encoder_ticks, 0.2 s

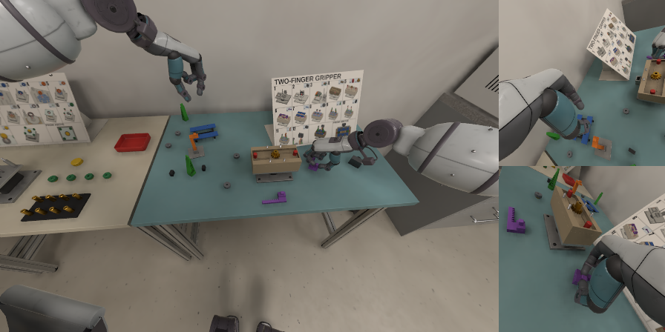R joints 101 58 -93 105 97 -41 -28, 684 -176 29, 2 5 -100, 40 92 5, 3, tips 24 40 134, 27 72 136, 9 54 84. L joints 126 70 -89 116 85 -64 23, 678 287 298, 0 0 -100, -90 44 0, 14, tips 21 -34 153, 23 -82 154, 8 -55 93. Torso joints 459. Base. Head 11 51. Camera 202 14 561, 62 12 -77, 18 -98 0
3202,2710,995,3244,3156,1580,1727,3,24,40,134,27,72,136,9,54,84,3487,2847,1035,3372,3010,1320,2311,14,21,-34,153,23,-82,154,8,-55,93,459,0,0,2048,2169,2625

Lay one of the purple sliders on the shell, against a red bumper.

3213,2714,1005,3252,3160,1563,1736,0,25,53,128,29,61,130,9,54,81,3486,2847,1035,3372,3010,1320,2311,13,21,-34,153,23,-81,154,8,-55,93,459,0,0,2048,2169,2625
